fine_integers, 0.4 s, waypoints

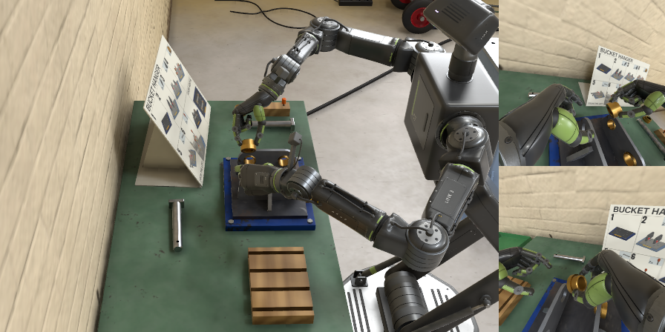R 570 50 1033, -1 63 -77, 100 2 0, 16, tips 14 25 124, 15 67 126, 6 45 63, -10 42 56, -22 42 51. L 558 158 1021, 1 -84 -54, -100 -2 1, 36, tips 15 -11 124, 15 -82 125, 6 -43 74, -10 -40 66, -21 -39 59. Base. Camera 646 1501 2072, -4 -79 -61, -100 3 3
57018,5008,103285,-18045,-18418,-6424,1649,1402,2477,12422,1462,6711,12572,650,4539,6303,-969,4225,5590,-2173,4152,5112,55846,15761,102105,16327,-15962,8874,3628,1476,-1134,12418,1522,-8198,12538,612,-4326,7401,-974,-4016,6590,-2147,-3936,5932,0,0,0

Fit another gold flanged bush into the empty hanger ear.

55825,9862,103262,-16386,-16726,-8309,126,1715,4476,11857,1805,4691,11909,648,4461,6370,-979,4246,5565,-2138,4152,5109,55843,15772,102111,16330,-15962,8871,3639,1486,-1109,12418,1442,-8200,12534,612,-4363,7349,-978,-4002,6541,-2122,-3927,5875,-3,-5,2
